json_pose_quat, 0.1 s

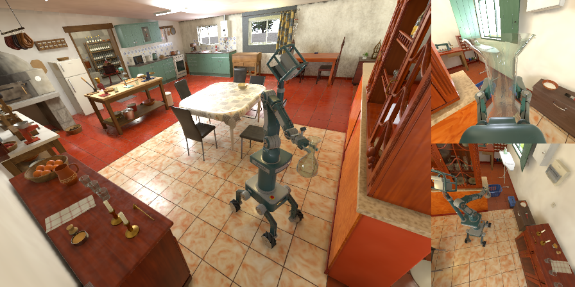R 416 -144 340, 94 -34 0, -34 -94 1, 37. Base. Camera 803 -1022 1000, -71 43 -56, 58 81 -10
{"arm": {"position": [0.416, -0.144, 0.340], "rotation": [0.126, 0.695, -0.121, 0.697], "gripper": 0.037}, "base": [0.000, 0.000, 0.000]}

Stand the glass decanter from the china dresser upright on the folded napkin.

{"arm": {"position": [0.416, -0.144, 0.341], "rotation": [0.125, 0.695, -0.121, 0.697], "gripper": 0.028}, "base": [-0.020, -0.057, -0.066]}
